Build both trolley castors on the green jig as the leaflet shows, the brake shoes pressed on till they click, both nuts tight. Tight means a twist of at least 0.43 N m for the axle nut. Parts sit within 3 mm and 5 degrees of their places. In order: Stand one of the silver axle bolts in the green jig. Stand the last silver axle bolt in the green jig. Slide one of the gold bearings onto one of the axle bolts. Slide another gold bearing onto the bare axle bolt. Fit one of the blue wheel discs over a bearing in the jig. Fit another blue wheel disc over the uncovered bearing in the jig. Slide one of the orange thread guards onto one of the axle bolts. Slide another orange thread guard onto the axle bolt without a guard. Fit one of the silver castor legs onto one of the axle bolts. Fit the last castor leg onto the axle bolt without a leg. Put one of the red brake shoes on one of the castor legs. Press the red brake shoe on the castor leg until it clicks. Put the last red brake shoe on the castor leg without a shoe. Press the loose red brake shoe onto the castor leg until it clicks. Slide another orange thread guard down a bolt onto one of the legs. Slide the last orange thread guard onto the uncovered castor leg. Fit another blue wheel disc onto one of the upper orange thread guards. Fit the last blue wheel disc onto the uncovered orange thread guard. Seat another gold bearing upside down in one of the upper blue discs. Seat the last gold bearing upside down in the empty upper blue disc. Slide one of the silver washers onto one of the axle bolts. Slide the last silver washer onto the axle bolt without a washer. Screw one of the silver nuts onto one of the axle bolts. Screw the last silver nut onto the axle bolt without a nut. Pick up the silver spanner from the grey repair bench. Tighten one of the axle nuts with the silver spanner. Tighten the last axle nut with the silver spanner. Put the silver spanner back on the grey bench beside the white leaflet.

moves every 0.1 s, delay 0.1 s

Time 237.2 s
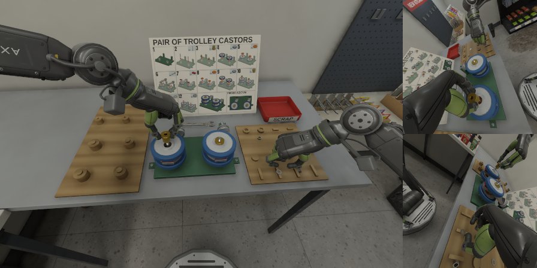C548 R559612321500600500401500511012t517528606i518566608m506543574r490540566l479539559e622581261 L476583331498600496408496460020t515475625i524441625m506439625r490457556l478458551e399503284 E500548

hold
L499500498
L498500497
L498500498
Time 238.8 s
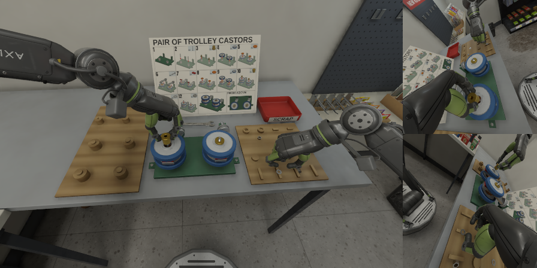C548 R559612321500600500401500511012t517528606i518566608m506543574r490540566l479539559e622581261 L475585331498600495409496459020t515475625i524441625m506439625r490457556l478458551e400503285 E500548

L499504499t501487497m501503499
L499508498
L500506498
L501502499
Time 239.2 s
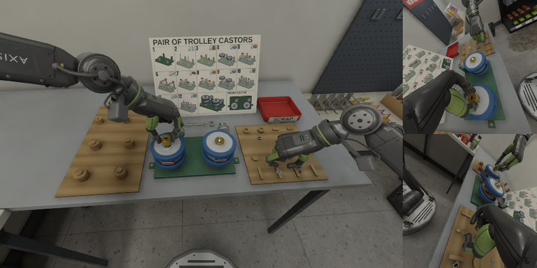C548 R559612321500600500401500511012t517528606i518566608m506543574r490540566l479539559e622581261 L475587331497600495409496459021t514475625i524441625m507438625r490457556l478458551e400504285 E500548

L500501500
L498500500
L497500499
L498500498
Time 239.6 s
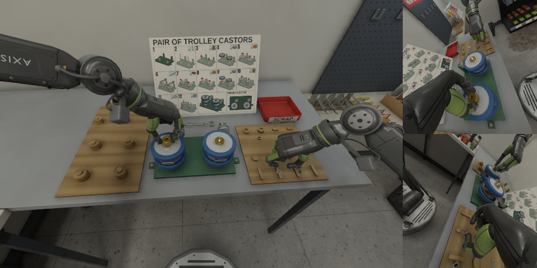C548 R559612321500600500401500511012t517528606i518566608m506543574r490540566l479539559e622581261 L475588332497600495409496459021t514475625i524441625m507438625r490457556l478458551e400504286 E500548

hold
L500500498
L501501499
L500501500
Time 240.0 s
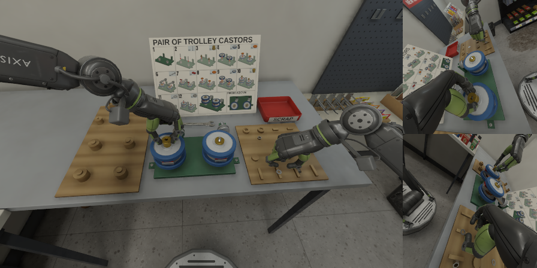C548 R559612321500600500401500511012t517528606i518566608m506543574r490540566l479539559e622581261 L475588331498600496409496459021t514475625i524441625m507438625r490457556l478458551e400504286 E500548

L499504500
L498506499t502491498i499506498m500503499
L499505498t501497500i500502500m500501500
Lt500501500i500499500m500499500
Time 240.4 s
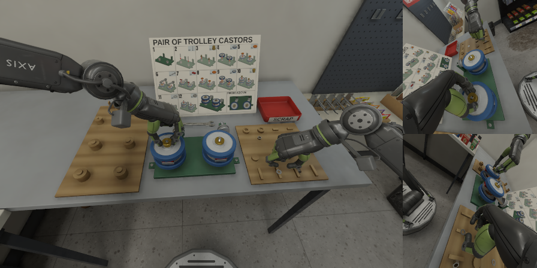C548 R559612321500600500401500511012t517528606i518566608m506543574r490540566l479539559e622581261 L475590332497600496409496459021t515475625i524441626m507438625r490457556l478458551e401505287 E500548

Lt499503500i500497500m500496500
Lt500504500i500495500m500494500
Lt500508499i499486499m500487500r500501502l500501501
L499499499t501503499i500483499m500487500r500502506l501503503
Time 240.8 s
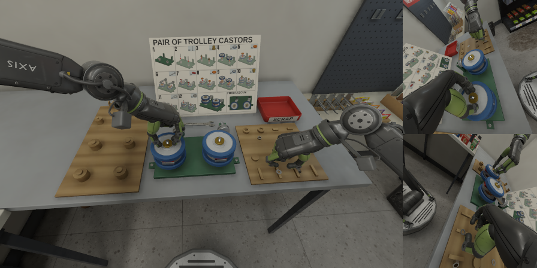C548 R559612321500600500401500511012t517528606i518566608m506543574r490540566l479539559e622581261 L475591331497600496409496459029t514479625i524437626m507434625r490458556l478458551e401505287 E500548

Li500489499m499488500r500500505l501502505
Lt500498500i500498500r500500503l500501503
Li500503501r500500502l500500502
Lm500499501r500500502l500500502
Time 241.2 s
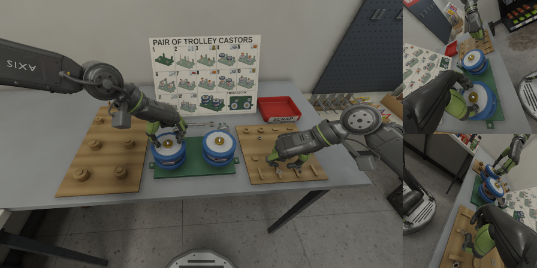C548 R559612321500600500401500511012t517528606i518566608m506543574r490540566l479539559e622581261 L475590331497600496409496459044t515481624i524424625m506421624r490459562l478461556e401505287 E500548

Lt500499500m500501501r500500502
Lm500502501r500500502l501500502
L499499499m500503501
L499492499r500501501l500500502
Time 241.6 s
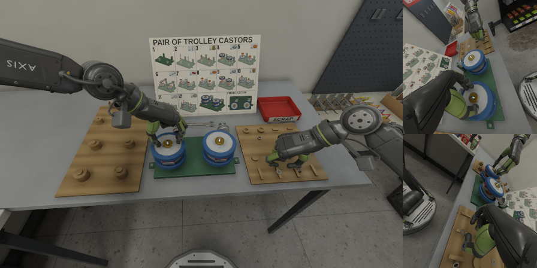C548 R559612321500600500401500511012t517528606i518566608m506543574r490540566l479539559e622582261 L475590331498600496409496459042t515481624i524426626m506422625r490459565l479461558e401505287 E500548

L498484499m501503500r500501501l500500501
L495474499
L491469499
L491473499
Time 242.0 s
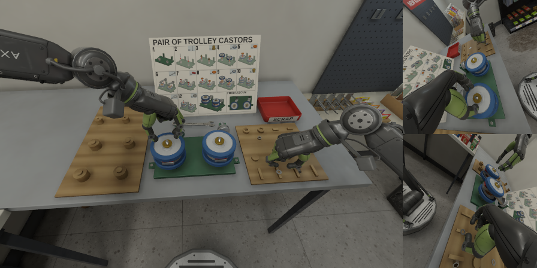C548 R559612321500600500401500511012t517528606i518566608m506543574r490540566l479539559e622581261 L474582331498600496409496459040t515480624i524426626m507425626r490460566l478461559e399503284 E500548

L492482499
L495491499
hold
hold
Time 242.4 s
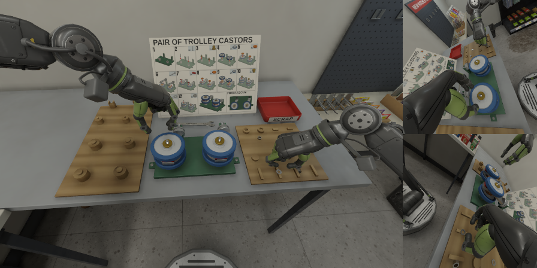C548 R559612321500600500401500511012t517528606i518566608m506543574r490540566l479539559e622582262 L471576331498600495409496459040t515480624i524426626m507425626r490460566l478461559e396502280 E500548

L500499499
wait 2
L500499499500500499500
L502498499500501498500
L507496499501502495500
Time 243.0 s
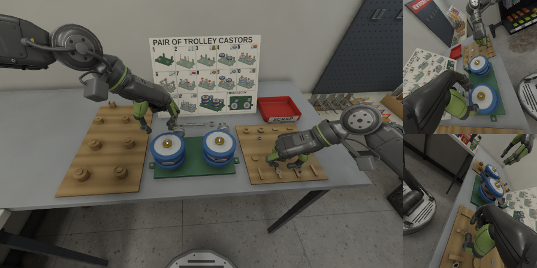C548 R559612321500600500401500511012t517528606i518566608m506543574r490540566l479539559e622581261 L472576331498600495409497459040t515480624i524426626m507425626r490460566l478461559e396503280 E500548

L513493499502503492500
L518489499503504489500e495509503
L522486501505505485500e495510504
L524482502506504482500e493513505
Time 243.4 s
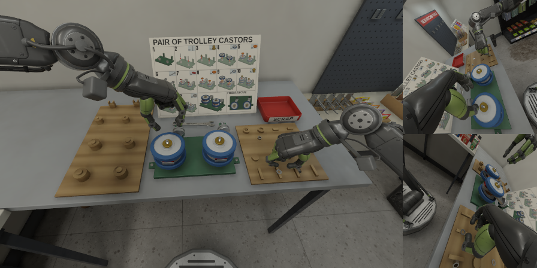C548 R559612321500600500401500511012t517528606i518566608m506543574r490540566l479539559e622581261 L479572331511599499407510464040t515480624i524426626m507425626r490460566l478461559e394505281 E500548

L525477505507503480500e491516505
L524472508509502478500e490518505
L521468512510499477500e489521505
L515464516511495477500e488523504
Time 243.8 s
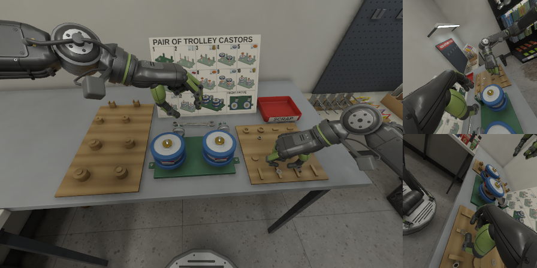C548 R559612321500600500401500511012t517528606i518566608m506543574r490540566l479539559e622582261 L491561335540591509414541471040t515480624i524426626m507425626r490460566l478461559e391511283 E500548

L508463521512491478500e487525503
L499464527512487479500e487526502
L489467531511484482500e486527500
L478473534509480486500e486528498
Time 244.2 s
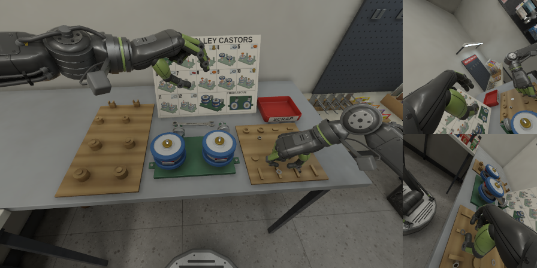C548 R559612321500600500401500511012t517528606i518566608m506543574r490540566l479539559e622581261 L494546346563571531435570469040t515480624i524426626m507425626r490460566l478461559e386521284 E500548

L468480535506477490500e486528496
L460491534502476494500e486528494
L453502530499476499500e487527492
L449512524495477504500e487527490
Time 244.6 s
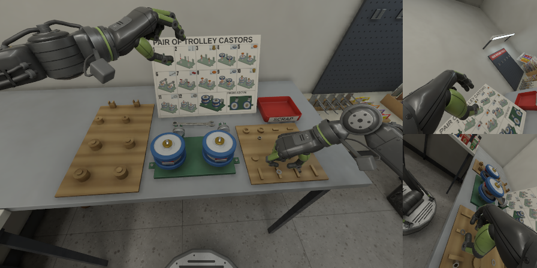C548 R559612321500600500401500511012t517528606i518566608m506543574r490540566l479539559e623581261 L479539363556561556457579456040t515480624i524426626m507425626r490460566l478461559e380532282 E500548

L449521515491480508500e489523489
L450529506488484512500e489521487
L453533497486489514500e490520486
L457534488484494515500e490516484
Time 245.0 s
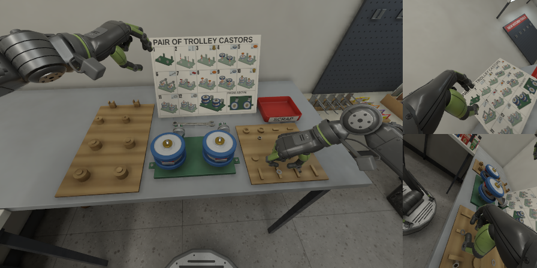C548 R559612321500600500401500511012t517528606i518566608m506543574r490540566l479539559e623581261 L456550368530576557462565434040t515480624i524426626m507425626r490460566l478461559e375542277 E500548

L462534479483499515500e491515484
L468531472482503514500e492512484
L473528468483507513500e492510484
L478523465484511512500e493507485
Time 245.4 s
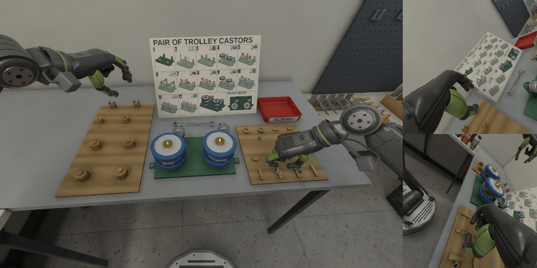C548 R559612321500600500401500511012t517528606i518566608m506543574r490540566l479539559e623581261 L439566358512593535451537421040t515480624i524426626m507425626r490460566l478461559e371549270 E500548

L482518464485513510500e494505486
Re499502501 L486514464487514508500e496505487
L489510466489515506500e497505488
L491506469491515505500e497503489
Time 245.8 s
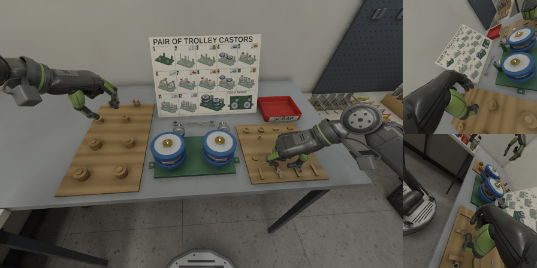C548 R559612321500600500401500510012t517528606i518566608m506543574r490540566l479539559e623582262 L432574342504599514433513427040t515480624i524426626m507425626r490460566l478461559e368552263 E500548

L493503474493513504500e498502492
L495501478494511502500
L496500483496509501500
L497500488497506501500
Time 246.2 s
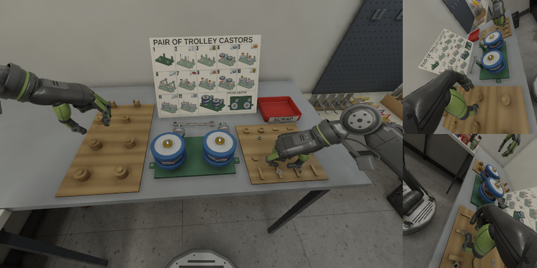C548 R559612321500600500401500510012t517528606i518566608m506543574r490540566l479539559e623582262 L429576330501600504420503441040t515480624i524426626m507425626r490460566l478461559e367553259 E500548

L499500493498504501500
L500499497
hold
hold
hold
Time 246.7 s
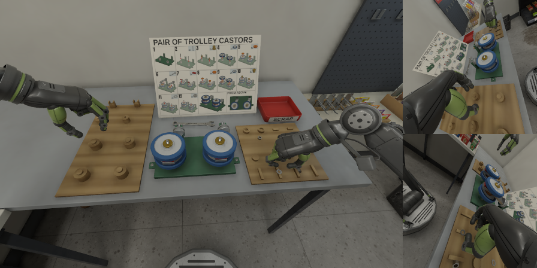C548 R559612321500600500401500511012t517528606i518566608m506543574r490540566l479539559e623582262 L428576328500600502417501445040t515480624i524426626m507425626r490460566l478461559e366552258 E500548

hold
hold
L501499499
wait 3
R500509499
R500518500
R500520500
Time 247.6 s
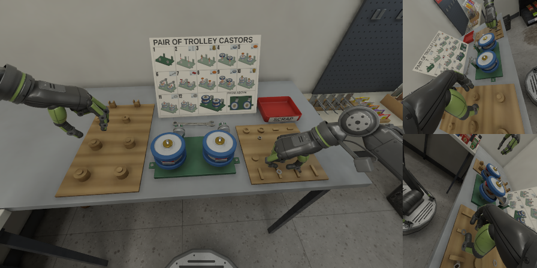C548 R559615321500600500401500510012t517528606i518566608m506543574r490540566l479539559e622582261 L428576328500600502417501445040t515480624i524426626m507425626r490460566l478461559e367552258 E500548

R500517499
R500510499
hold
hold
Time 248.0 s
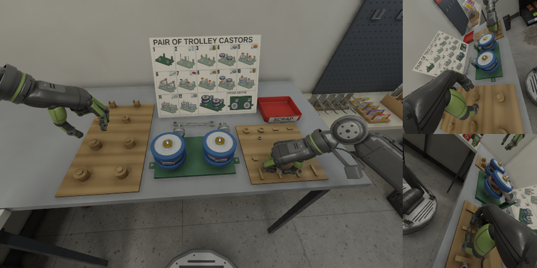C548 R559621321500600500401500511012t517528606i518566608m506543574r490540566l479539559e622585260 L428576328500600502417501445040t515480624i524426626m507425626r490460566l478461559e366552258 E500548

Rt500505500i500495500
hold
Ri500495500
Ri501495500
R500499499t500501500i501495500
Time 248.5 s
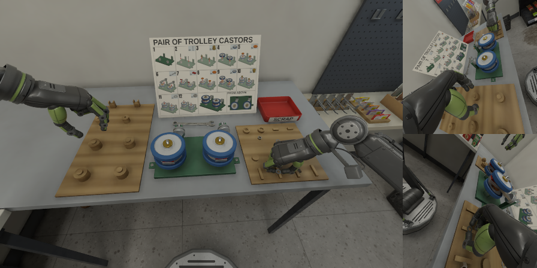C548 R559621321500600500401500511005t518532606i518562608m506543574r490540566l479539559e622585260 L428576328500600502417501445040t515480624i524426626m507425626r490460566l478461559e367552258 E500548

Ri501495500
Rt500500499i500499499
Rt500502498i500498498m500500497r500500497l500500498
hold
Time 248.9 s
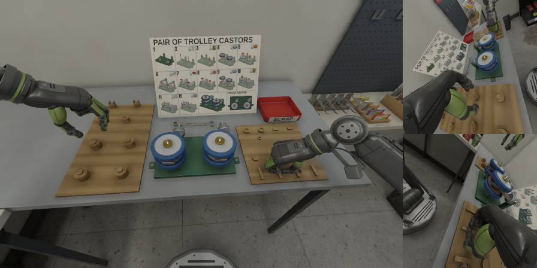C548 R559621321500600500401500511003t517532606i519558608m506543574r490540566l479539559e622585260 L428576328500600502417501445040t515480624i524426626m507425626r490460566l478461559e367552258 E500548

Rt501504499i501496499m500500497r500500497l500500497
Rm500500497r500500497
Ri500497499m500500497l501501498
Rm500500497r500500497l501501498
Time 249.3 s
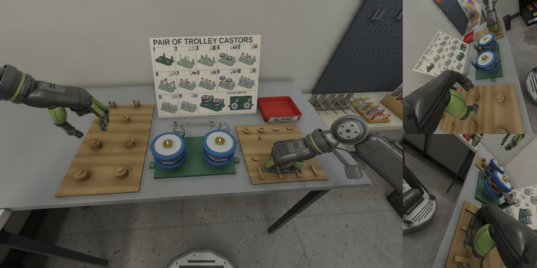C548 R559621321500600500401500511002t518534606i519558608m506543570r490540562l479539556e622585260 L428576328500600502417501445040t515480624i524426626m507425626r490460566l478461559e367552258 E500548

R500500499t500502499m500500497l500501498 L501499500
R500496499
R500490499m500501498r500501498l500501498
R499479500
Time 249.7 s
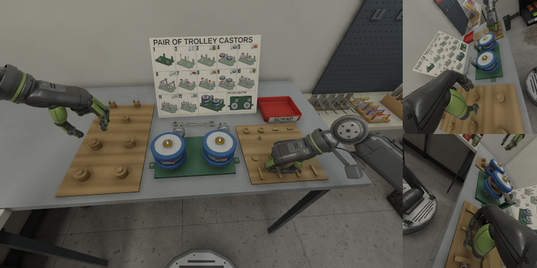C548 R559620321500600500401500510001t518534606i518558608m506543566r490540559l479540554e622584260 L428576328500600502417501445040t515480624i524426626m507425626r490460566l478461559e367552258 E500548

R497470500
R487459501499499500500m500501499r500502499
R475453502497498500500
R462458504495497501500
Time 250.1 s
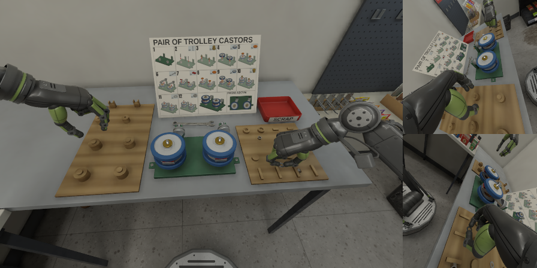C548 R556608321500600499401500510002t518534606i518558608m506544565r490541557l479541552e621582265 L428576328500600502417501445040t515480624i524426626m507425626r490460566l478461559e366552258 E500548

R451469505494497501500
R445480506494497500500
R443488506494497500500
R442492506494497501500
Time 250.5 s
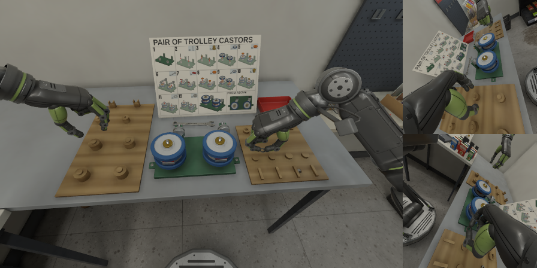C548 R537594323499600491400500506002t518534606i518558608m506545565r490542557l479541552e608583286 L428576328500600502417501445040t515480624i524426626m507425626r490460566l478461559e367552258 E500548

R441493506494497501500
R441494506494496501500
R442494505494496501500
R442493505494497500500
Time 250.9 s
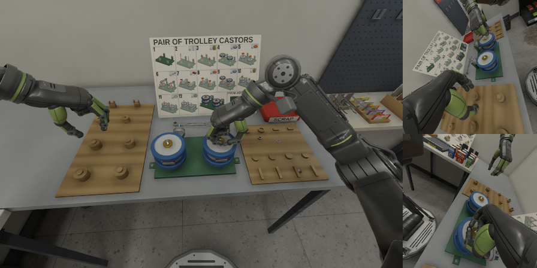C548 R511592326499598481400499500002t518534606i518558608m506545565r490542557l479541552e587583302 L428576328500600502417501445040t515480624i524426626m507425626r490460566l478461559e367552258 E500548

R442493505494497500500e450486522
R444493505495497501500e455478519
R449494505496497501500e458479514
R464500504497498501500
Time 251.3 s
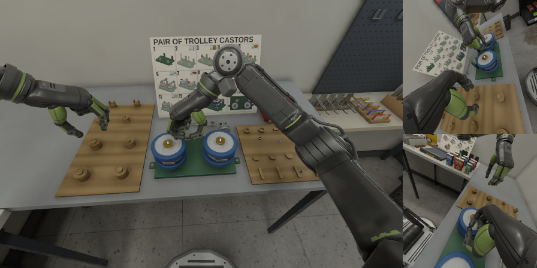C548 R486589328501596471400500495002t518534606i518558608m506545565r490542557l479541552e566577312 L429576328500600502417501445040t515480624i524426626m507425626r490460566l478461559e367552258 E500548

R479506502498499501500
R492505501
R499503500
R502502500
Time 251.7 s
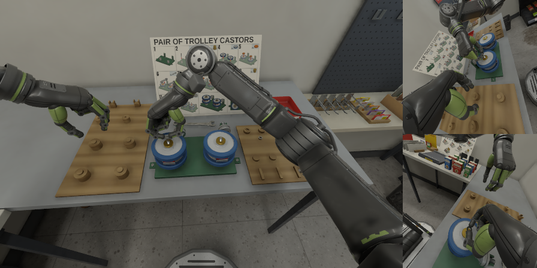C548 R475590330502595468400500493002t518534606i518558608m506545565r490542557l479541552e556574314 L429576328500600502417501445040t515480624i524426626m507425626r490460566l478461559e367552258 E500548

R502502499
hold
R501500499
hold
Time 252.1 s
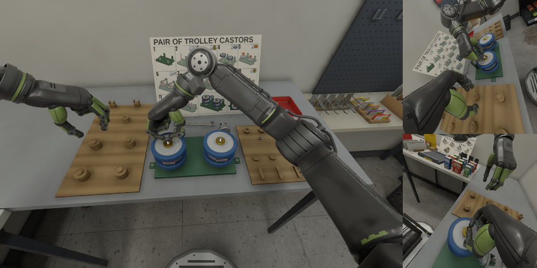C548 R475591330501595468400499493002t518534606i518558608m506545565r490542557l479541552e556575314 L429576328500600502417501445040t515480624i524426626m507425626r490460566l478461559e367552258 E500548

hold
hold
hold
R503499499
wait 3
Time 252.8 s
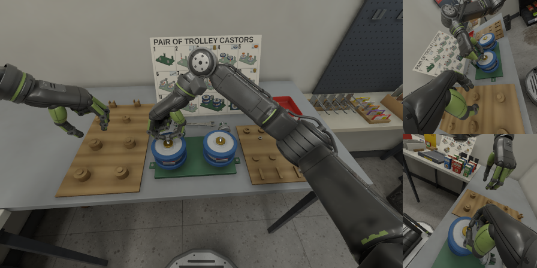C548 R475591330501595468400499493002t518534606i518558608m506545565r490542557l479541552e557575314 L429576328500600502417501445040t515480624i524426626m507425626r490460566l478461559e367552258 E500548

R502500499
R502501498
R502502498
R501502499
hold
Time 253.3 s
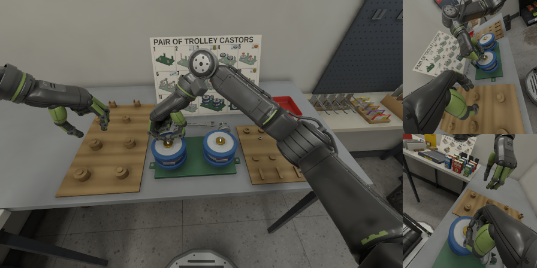C548 R475592330501595468400499493002t518534606i518558608m506545565r490542557l479541552e557576313 L429576328500600502417501445040t515480624i524426626m507425626r490460566l478461559e367552258 E500548

R500500499
R500500498503500500500
R500501498506500500500
R501500498510500501500
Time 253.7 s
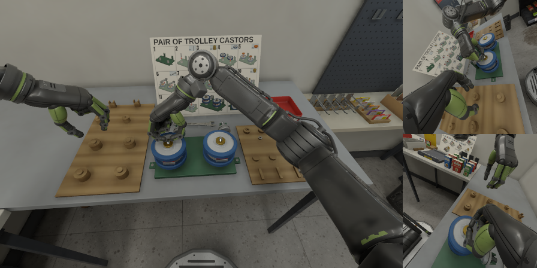C548 R475593330501595470400499493002t518534606i518558608m506545565r490542557l479541552e557576313 L429576328500600502417501445040t515480624i524426626m507425626r490460566l478461559e367552258 E500548

R501501498513500501500
R501501497514500501500
R501500497513500501500
R501500498510500501500
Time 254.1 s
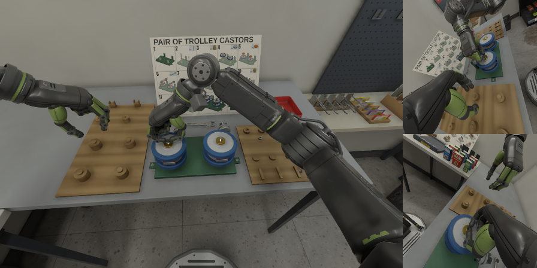C548 R475594330500599487400499493002t518534606i518558608m506545565r490542557l479541552e561576313 L429576328500600502417501445040t515480624i524426626m507425626r490460566l478461559e367552258 E500548

R501500499506500501500
R501499499504500501500
R501499499504500501500
R501501499504500500500
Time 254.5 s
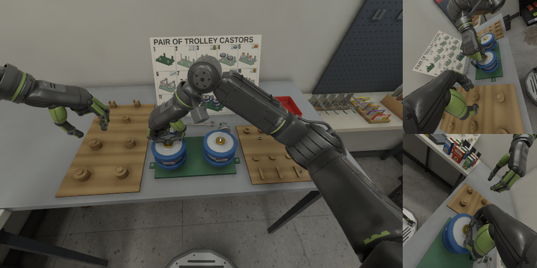C548 R475594330499600498400499493002t518534606i518558608m506545565r490542557l479541552e563577313 L429576328500600502417501445040t515480624i524426626m507425626r490460566l478461559e367552258 E500548

R502502498503500500500
hold
R501500499
hold
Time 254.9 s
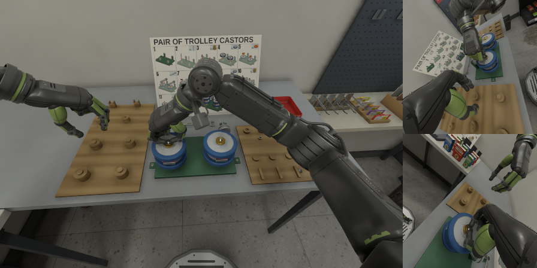C548 R475595330499600502400499493002t518534606i518558608m506545565r490542557l479541552e564577312 L429576328500600502417501445040t515480624i524426626m507425626r490460566l478461559e367552258 E500548

hold
hold
Rt500501499i500498499
Rt501500500i500499500
Rt500498500i500502500
